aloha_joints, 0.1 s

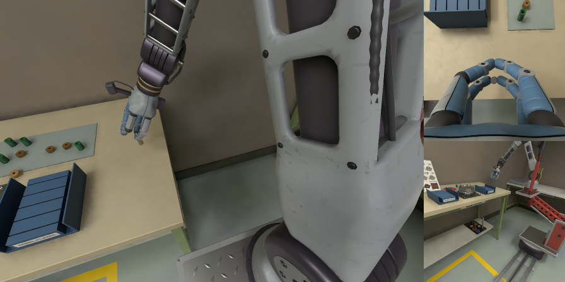R joints -17 22 120 53 40 -25, 723 267 981, 1 54 -84, 100 -1 0, 0, tips 18 -4 146, 18 6 146, -18 11 146, -18 -13 146. Torso joints 406. Base. Head -19 49. Camera 287 165 1374, 62 -21 -76, -32 -95 0
[-0.290, 0.380, 2.102, 0.930, 0.702, -0.441, 0.00, 0.018, -0.004, 0.146, 0.018, 0.006, 0.146, -0.018, 0.011, 0.146, -0.018, -0.013, 0.146, 0.406, 0.000, 0.000, 0.000, -0.331, 0.857]

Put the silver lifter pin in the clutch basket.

[-0.288, 0.310, 2.061, 0.834, 0.775, -0.313, 0.00, 0.018, 0.005, 0.141, 0.018, -0.009, 0.139, -0.018, -0.006, 0.138, -0.018, 0.003, 0.140, 0.406, 0.000, 0.000, 0.000, -0.331, 0.857]
